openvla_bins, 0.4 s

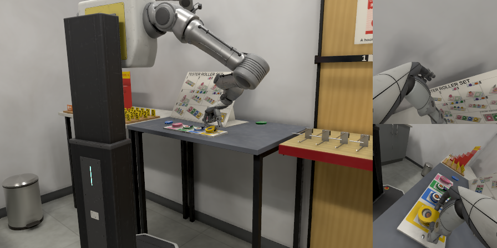R 130 21 1505, -4 99 11, -75 -10 66, 19, tips 16 26 122, 18 73 124, 7 48 71, -11 46 62. L 72 -508 1781, 2 98 19, -51 18 -84, 104, tips 9 10 133, 25 -112 135, 7 -113 135, -11 -113 131. Base. Camera 1196, -3 -98 -19

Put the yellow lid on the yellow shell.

131 130 131 128 130 129 8 128 128 128 128 128 128 128 128 128 128 128 128 128 128 128 128 128 128 255 128 128 128 128 128 128 128 128 128 128 128 128 128 128 128
